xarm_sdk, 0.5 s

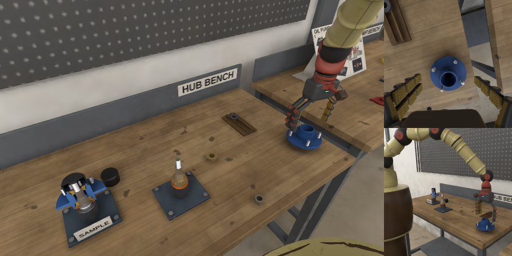R 587 -435 84, 0 0 -100, 0 -100 0, 132. Base. Camera 86 150 595, 75 -23 -62, -31 -95 -2
arm.set_servo_cartesian([586.9, -434.6, 84.1, 179.9, 0.0, 0.2])
arm.set_gripper_position(849)
base.move(0.0, 0.0, 0.0)

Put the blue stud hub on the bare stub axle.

arm.set_servo_cartesian([584.7, -433.6, 18.1, 180.0, 0.1, 0.2])
arm.set_gripper_position(848)
base.move(0.2, 0.3, 0.0)
